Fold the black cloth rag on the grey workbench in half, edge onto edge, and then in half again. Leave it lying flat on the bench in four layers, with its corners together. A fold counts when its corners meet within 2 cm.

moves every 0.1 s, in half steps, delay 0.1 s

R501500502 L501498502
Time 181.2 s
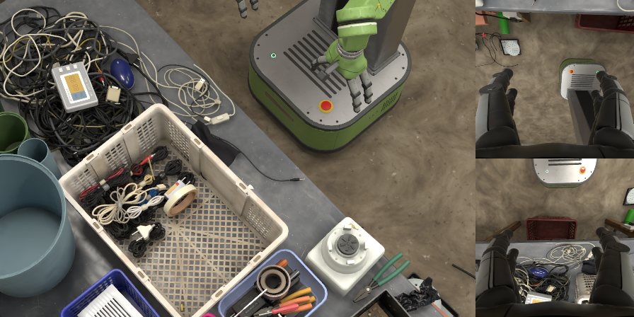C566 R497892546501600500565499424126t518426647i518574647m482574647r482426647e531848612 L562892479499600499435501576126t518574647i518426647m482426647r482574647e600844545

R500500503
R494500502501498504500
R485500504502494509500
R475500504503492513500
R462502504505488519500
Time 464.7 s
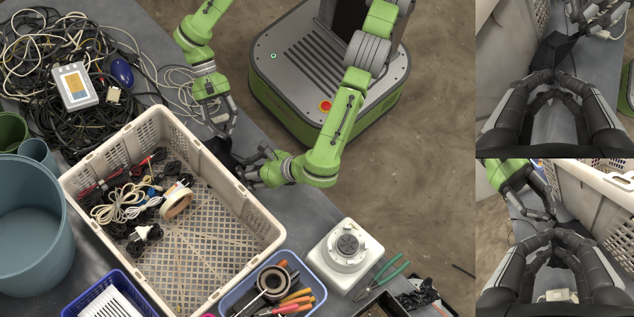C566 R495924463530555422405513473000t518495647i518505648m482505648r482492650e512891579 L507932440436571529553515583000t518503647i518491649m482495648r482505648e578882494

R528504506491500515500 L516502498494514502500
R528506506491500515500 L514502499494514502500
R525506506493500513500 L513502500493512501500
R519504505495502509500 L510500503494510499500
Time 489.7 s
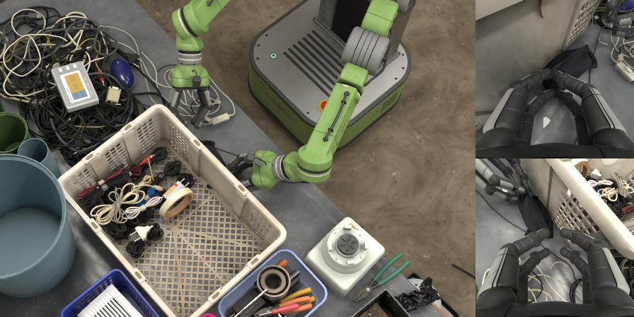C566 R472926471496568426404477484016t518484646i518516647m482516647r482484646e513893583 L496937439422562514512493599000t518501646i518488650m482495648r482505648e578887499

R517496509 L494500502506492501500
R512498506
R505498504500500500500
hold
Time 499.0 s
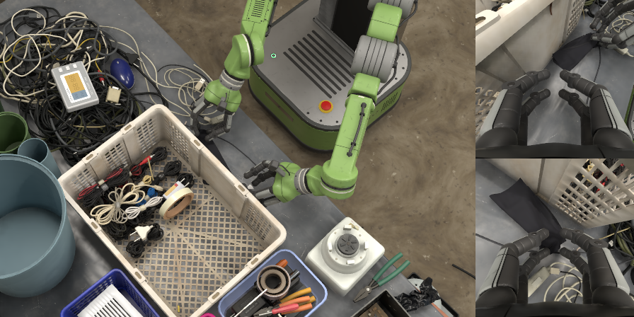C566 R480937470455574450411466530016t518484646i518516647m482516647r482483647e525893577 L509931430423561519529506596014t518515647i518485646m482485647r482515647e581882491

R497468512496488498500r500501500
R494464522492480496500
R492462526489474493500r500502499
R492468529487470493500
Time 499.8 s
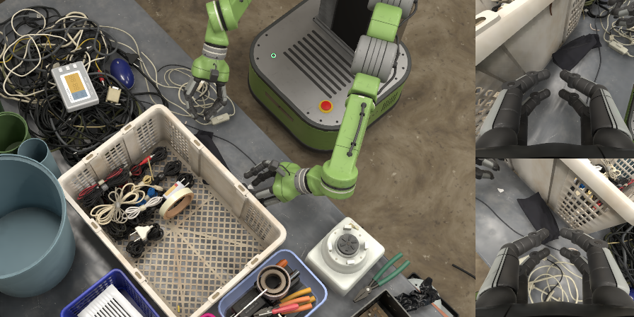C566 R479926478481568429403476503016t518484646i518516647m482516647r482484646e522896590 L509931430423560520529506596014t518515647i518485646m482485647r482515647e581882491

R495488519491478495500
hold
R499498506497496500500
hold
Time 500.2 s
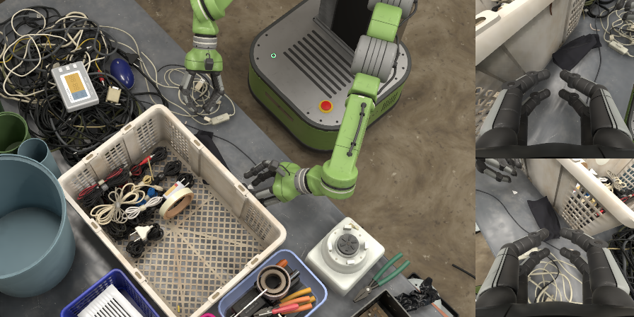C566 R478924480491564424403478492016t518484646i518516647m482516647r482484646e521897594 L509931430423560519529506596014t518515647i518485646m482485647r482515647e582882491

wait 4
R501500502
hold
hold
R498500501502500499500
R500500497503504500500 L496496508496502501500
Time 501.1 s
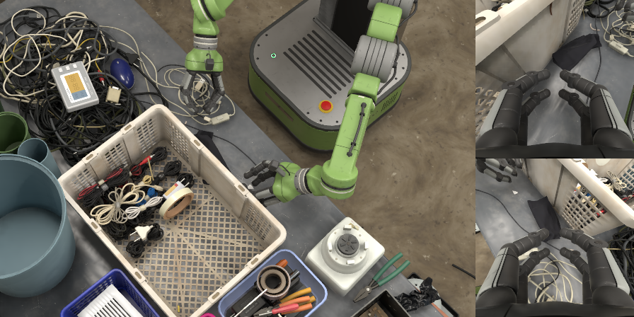C566 R478924480491564424403478493016t518484646i518516647m482516647r482484646e521897594 L509931430423560519529506596014t518515647i518485646m482485647r482515647e581882491

R504500492504510502500 L490494513490504503500
R508502484508518504500 L480490520483506508500
R508504478509526505500 L472486526477508510500
R510506474511530507500 L468486530475510510500
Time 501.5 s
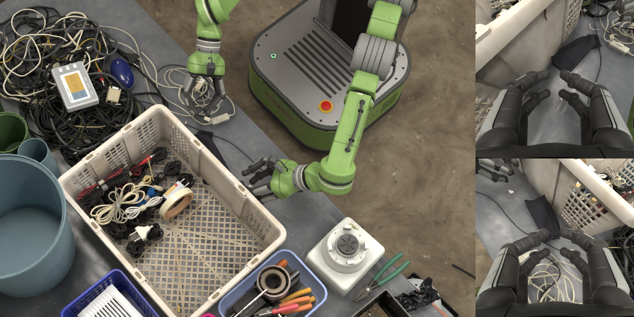C566 R479925478486567427403477498016t518484646i518516647m482516647r482484646e522896592 L507930432422560517531513594014t518515647i518485646m482485647r482515647e581884494

R512506473513530507500 L466488531473512511500
R511508471512528506500 L466494529473512511500
R509512473511528507500 L466504529475512510500
R507516477509526505500 L470510526476510508500
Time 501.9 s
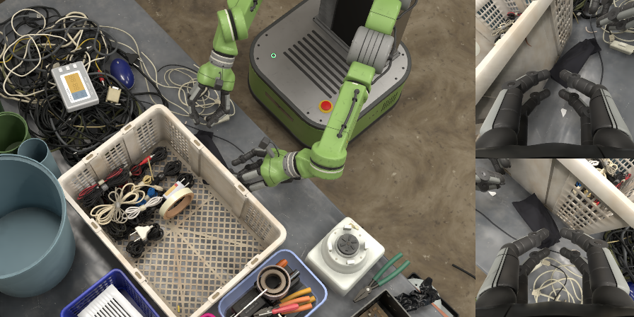C566 R480927473468571438405472516016t518484646i518516647m482516647r482484646e523893584 L500928438419557513536533587014t518515647i518485646m482485647r482515647e581889501

R507518479509522505500 L470514523479510509500
R506518485506514505500 L479516519483506508500
R505518491504508502500 L487516513489504506500
R502518496 L496518508
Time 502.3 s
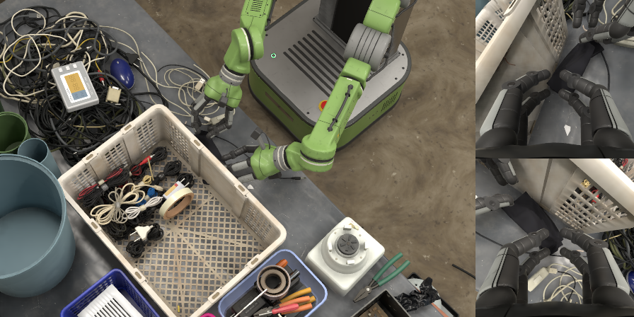C566 R481931468457574448410467528016t518484646i518516647m482516647r482484646e525890576 L494931442416554510540547579014t518515647i518485646m482485647r482515647e581893505

R502518499500502500500 L498514504
R501516502 L500512503
R501510502 L498508501
hold
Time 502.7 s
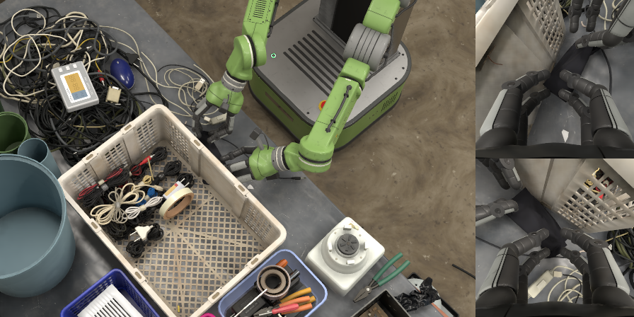C566 R481935467456574449411467530016t518484646i518516647m482516647r482484646e525891574 L493934443416553510540549577014t518515647i518485646m482485647r482515647e580894506

hold
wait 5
L501500502
L501504502
L500506503
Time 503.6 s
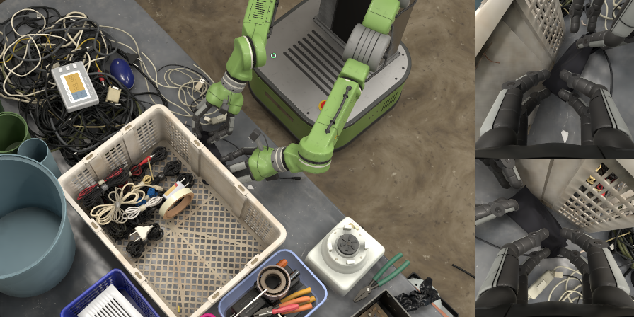C566 R481935467456574449410467530016t518484646i518516647m482516647r482484646e525891574 L493935443416553509540549577014t518515647i518485646m482485647r482515647e580894506

L500506503
L500506503
L501504502
L501504502
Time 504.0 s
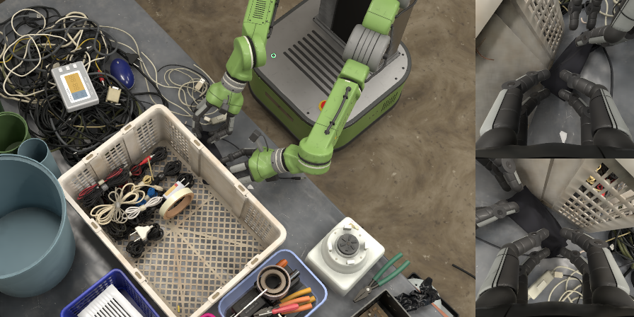C566 R481935467456574449410467530016t518484646i518516647m482516647r482484646e525891574 L493937443416553509540549577014t518515647i518485646m482485647r482515647e580895506

hold
L501502504
hold
Lr500502500
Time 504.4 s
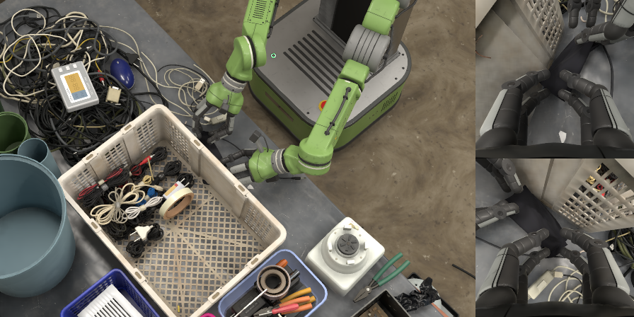C566 R481935467456574449410467530016t518484646i518516647m482516647r482484646e525891574 L493937443416553509540549577014t518515647i518485646m482485647r482514646e580895506

hold
Lr500503501
L500500500r500504501
R501502502 L500502500
R501506502 Lr500504502
R500508503 Lr500504502
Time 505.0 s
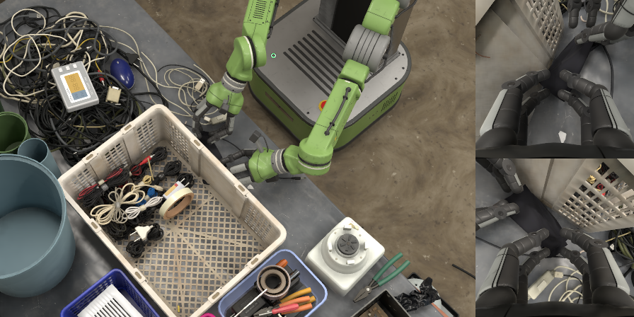C566 R482936467456574449411467530016t518484646i518516647m482516647r482484646e525891574 L493937443416553509540549577014t518515647i518485646m482485647r482513646e580895506

R498506501 Lr500505502
hold
R500502500
R501502502 Lr500505502
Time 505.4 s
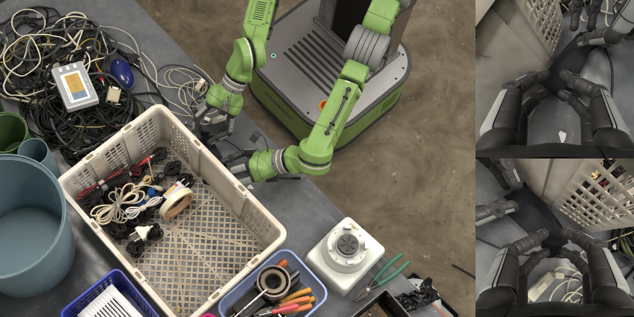C566 R481937467456574449411467530016t518484646i518516647m482516647r482484646e525891574 L493937443416553509540549577014t518515647i518485646m482485647r482514646e580895505

R500502503 Lr500506502
R498502507
R496504508
R495504509 Lr500506502
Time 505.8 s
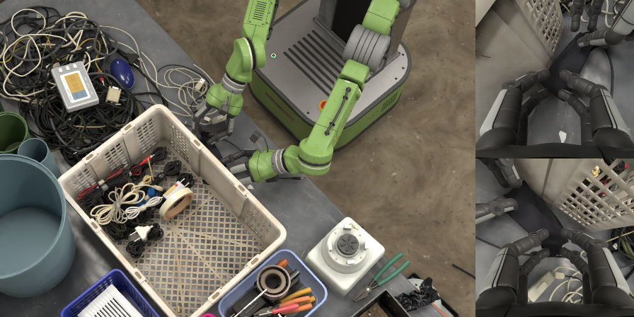C566 R481938468456574449410467530016t518484646i518516647m482516647r482484646e525892575 L493937443416553509540549577014t518515647i518485646m482485647r482514646e580895505

R493502508
R493502508 Lr500507502
R496502508r500500501
R495502509
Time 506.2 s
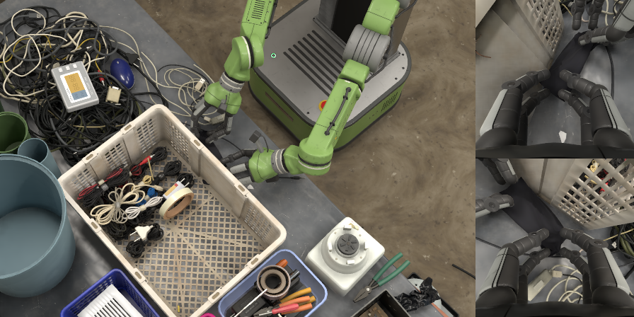C566 R480938469456574449410467530016t518484646i518516647m482516647r482484646e525892576 L493937443416553509540549577014t518515647i518485646m482485647r482514646e580895505

hold
L501504504
R500502503 Lr500507502
hold
Rr500498501
Lr500508502
R496502505
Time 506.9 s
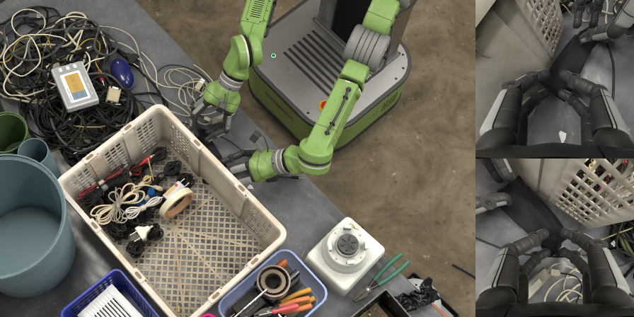C566 R480938469456574449410467530016t518484646i518516647m482516647r482485647e525892576 L493937443416553509539550577014t518515647i518485646m482485647r482514646e580895506

R495502506
R495502506
R495502506r500498501
R493502508
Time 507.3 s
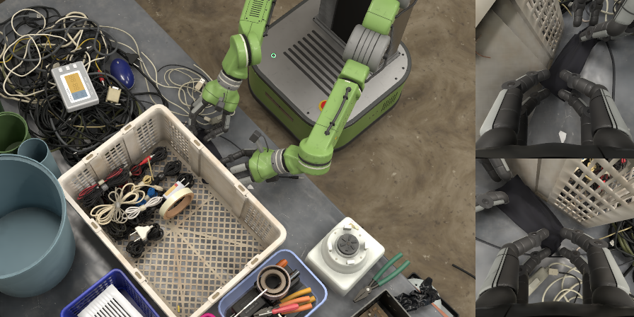C566 R479938470456574449410467530016t518484646i518516647m482516647r482485647e524893577 L493937443416553509539550577014t518515647i518485646m482485647r482514646e580895506

R493504508r500497500 Lr500509503
R495504506
R495502506
hold
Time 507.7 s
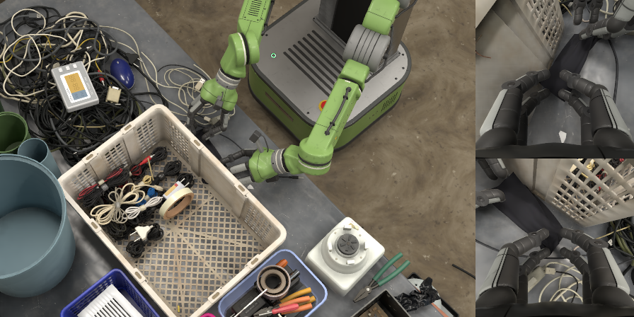C566 R478938471456574449410467530016t518484646i518516647m482516647r482484646e524893578 L493937443416553509539550577014t518515647i518485646m482485647r482515647e580895506

Rr500499501
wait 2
R500496503 L501496504
R498488504r500500501 L501488504
R496478508497496500500r500501500 L505480504502498499500
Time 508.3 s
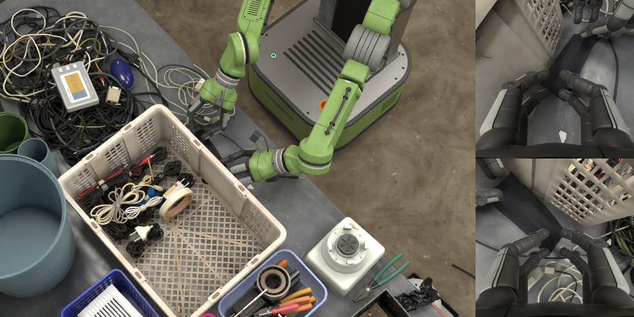C566 R477938471456574449410467530016t518484646i518516647m482516647r482483647e524893578 L493937443416553509540549577014t518515647i518485646m482485647r482516647e580895506

R495468514496490498500 L510472503503494498500
R494462525492480496500 L518466501505488494500r500497499
R490458536488474494500 L523466500508484491500r500493498
R487458545487470493500 L530470497511484491500
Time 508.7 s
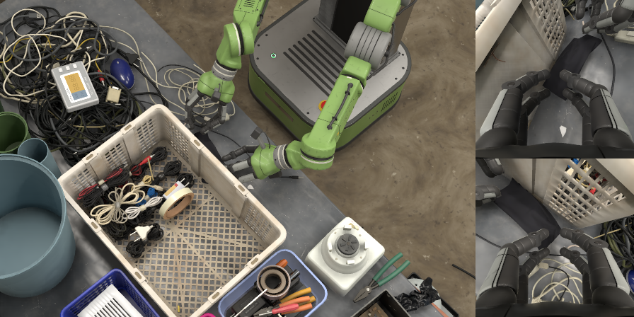C566 R477932474461573444408469524016t518484646i518516647m482516647r482483647e523893582 L495932443417555507537547580014t518515647i518485646m482485647r482522649e582894508

R488460550487470493500 L534474491513482490500r500495498
R490464553487470493500 L537476486511482489500
R490464556487470493500 L539476485510482490500
R491466550488472494500 L536480487509486493500
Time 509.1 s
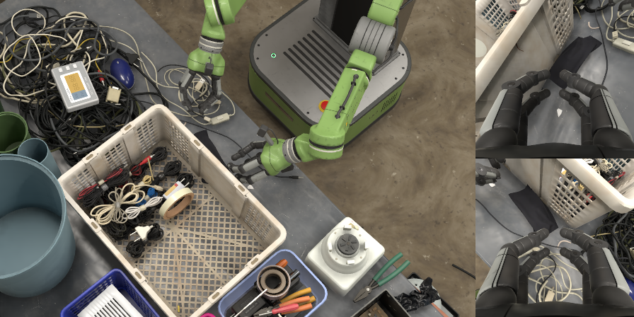C566 R475924483477569431403475507016t518484646i518516647m482516647r482483647e523895594 L502927440420560501529537588014t518515647i518485646m482485647r482515647e584892510

R493474541489478496500 L528484491508488494500
R496486524495486496500 L516490495
R499494508499494498500
hold
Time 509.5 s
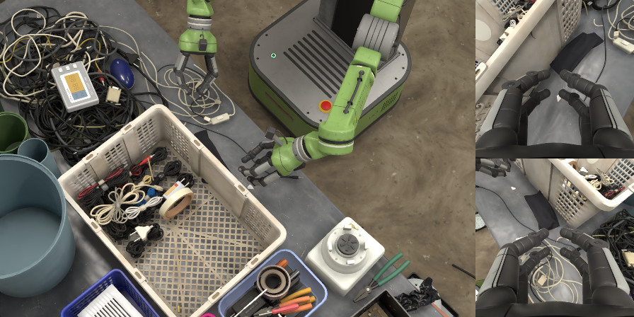C566 R474919491491564424403478493016t518484646i518516647m482516647r482483647e522896600 L508924438423564498523531592014t518515647i518485646m482485647r482515646e586890510

hold
hold
hold
R498498507 L496498508503494500500t500506500i500494500m500494500r500506500
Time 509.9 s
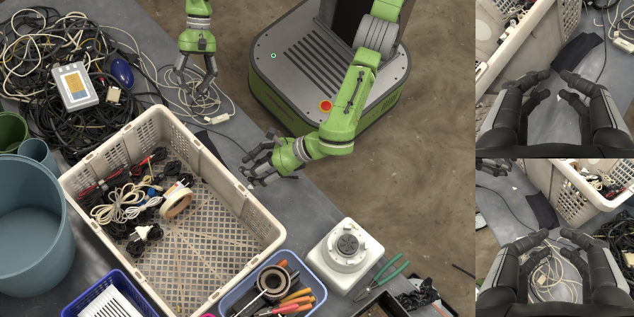C566 R474919491491564424403478493016t518484646i518516647m482516647r482483647e522895600 L508924438423564498523531592014t518515647i518485646m482485647r482515646e586890510

R494494512 L489498516504488502500t500509500i500492500m500491500r500509500
R489490519499498498500 L480496526506482505500r500508500
R487486525499496498500 L474496535511476507500t500504500
R485484529499496498500 L471496540512470509500i500498500
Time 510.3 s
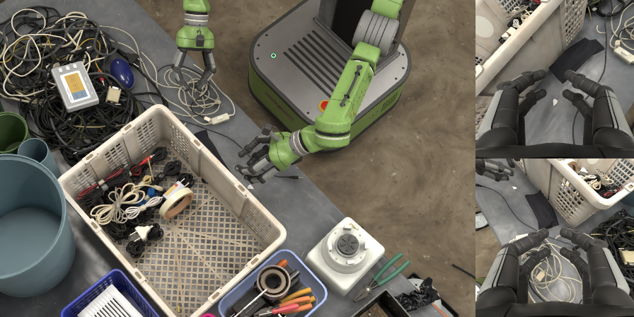C566 R473917494492564424403479492016t518484646i518516647m482516647r482483647e522895601 L505924441422562493514528595029t518523647i518478646m482478647r482522646e586891514

R485484529499496498500 L471494540512468509500
R485484529499496498500 L471496540513470510500
R484484528499496498500 L467498539513470510500
R485486527499494498500 L458502540512470509500
